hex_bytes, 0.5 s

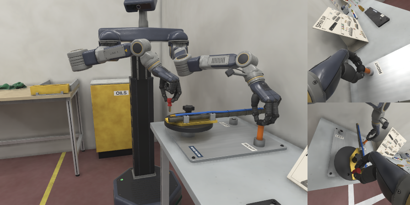R 63 191 816, 0 100 0, 96 0 -27, 13, tips 15 32 124, 23 59 125, 7 62 125, -10 43 56, -22 42 51. L 387 247 695, 0 100 0, -33 0 95, 24, tips 15 -27 124, 23 -66 125, 6 -66 125, -10 -43 56, -22 -42 51. Base. Camera 345, 0 24 97, 100 1 0

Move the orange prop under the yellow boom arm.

800800800800800800FE98008008008008008008008008008008008008008008007FA80282F800800800E91800800800800800800800800800800800800800800800800800800
